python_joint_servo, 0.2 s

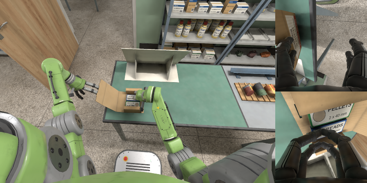R joints -25 -9 20 101 157 98 90, 493 29 898, 42 32 -85, -1 94 35, 0, tips 18 -4 145, 18 6 147, -18 5 147, -18 -5 147. L joints 31 -13 86 25 77 -142 -60, 461 326 955, 1 -40 -92, -1 91 -40, 126, tips 18 74 146, 18 -74 147, -18 -74 147, -18 74 147. Torso joints 766. Base. Head 4 58. Camera 100 6 1598, 53 4 -85, 7 -100 0
right.servo_j([-0.444, -0.149, 0.353, 1.761, 2.732, 1.704, 1.575])
right.gripper.move(0.000)
right.move_thumb(0.018, -0.004, 0.145)
right.move_index(0.018, 0.006, 0.147)
right.move_middle(-0.018, 0.005, 0.147)
right.move_ring(-0.018, -0.005, 0.147)
left.servo_j([0.545, -0.221, 1.506, 0.438, 1.345, -2.474, -1.041])
left.gripper.move(0.126)
left.move_thumb(0.018, 0.074, 0.146)
left.move_index(0.018, -0.074, 0.147)
left.move_middle(-0.018, -0.074, 0.147)
left.move_ring(-0.018, 0.074, 0.147)
torso.move(0.766)
base.move(0.000, 0.000, 0.000)
head.move(0.071, 1.014)

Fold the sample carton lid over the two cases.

right.servo_j([-0.447, -0.148, 0.344, 1.754, 2.738, 1.688, 1.584])
right.move_thumb(0.019, 0.004, 0.141)
right.move_index(0.018, -0.013, 0.138)
right.move_middle(-0.018, -0.013, 0.137)
right.move_ring(-0.018, 0.013, 0.137)
left.servo_j([0.538, -0.227, 1.485, 0.456, 1.328, -2.452, -1.054])
left.move_middle(-0.018, -0.075, 0.146)
